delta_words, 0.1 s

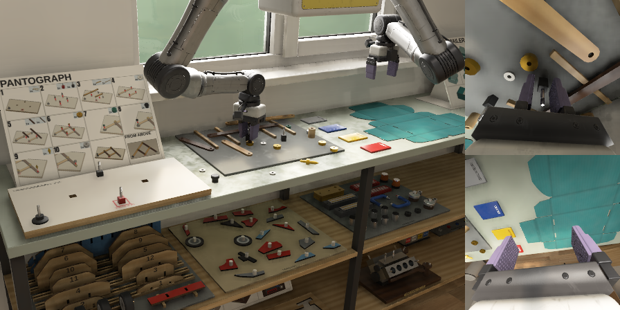R 549 410 1808, 0 100 0, 87 0 50, 94. L 66 568 1574, 1 100 0, -85 0 53, 29. Base. Camera 600, 1 38 93, 100 -2 0

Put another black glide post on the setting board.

R right 0 L down 1 close 29 B500500500
